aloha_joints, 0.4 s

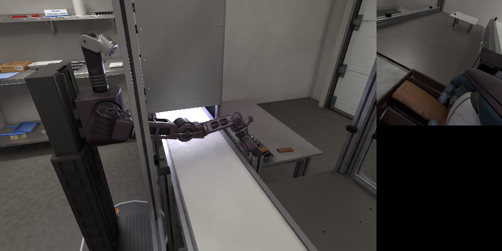R joints 66 -9 -8 27 -33 -78 110, 705 -136 -14, 40 9 -91, 6 -100 -7, 17, tips 14 17 91, 15 54 92, 5 37 56, -8 35 49, -18 34 45. Torso joints 555. Camera 215 -877 601, 19 86 -47, 97 -23 -3
[1.146, -0.160, -0.145, 0.470, -0.579, -1.366, 1.927, 0.21, 0.014, 0.017, 0.091, 0.015, 0.054, 0.092, 0.005, 0.037, 0.056, -0.008, 0.035, 0.049, -0.018, 0.034, 0.045, 0.555]

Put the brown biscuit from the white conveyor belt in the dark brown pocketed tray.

[1.146, -0.162, -0.137, 0.534, -0.570, -1.411, 1.884, 0.36, 0.013, 0.007, 0.093, 0.013, 0.068, 0.091, 0.005, 0.036, 0.060, -0.008, 0.034, 0.052, -0.018, 0.034, 0.046, 0.555]
